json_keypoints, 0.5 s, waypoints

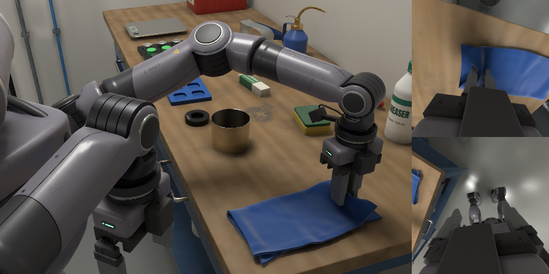R 339 34 1013, 0 0 -100, 0 -100 0, 94. L 534 409 918, 1 1 -100, -66 -75 -1, 18. Camera 604 -294 1464, -38 75 -53, 90 44 -2
{"right": {"points": [339.3, 34.1, 1132.5, 339.3, 91.2, 1012.5, 339.3, -22.8, 1012.5]}, "left": {"points": [532.6, 407.5, 1037.6, 521.2, 394.3, 917.3, 546.2, 422.8, 917.8]}}

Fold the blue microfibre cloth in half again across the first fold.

{"right": {"points": [339.1, 34.0, 1132.6, 339.1, 91.1, 1012.7, 339.0, -22.9, 1012.6]}, "left": {"points": [546.2, 429.5, 1039.5, 520.4, 394.0, 919.0, 579.9, 461.9, 920.1]}}
